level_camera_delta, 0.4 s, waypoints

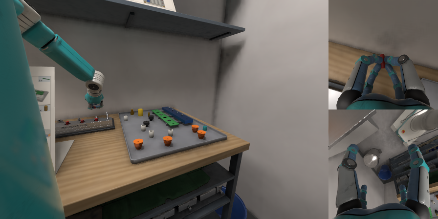R 400 72 8, 0 100 0, -64 0 77, 126, tips 0 -73 123, 72 0 123, 0 72 123, -72 0 123. L -403 162 695, -45 66 60, 23 -57 79, 13, tips 0 12 121, 11 0 120, 0 -15 122, -15 0 123. Base. Head 50 15. Camera 1119, 0 26 97, 100 0 0

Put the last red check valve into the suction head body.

R500500500500500500500t500500500i500500500m500500500 L539449484501489472487t500500500i500500499m500506497r506500497 B500500501 E499500
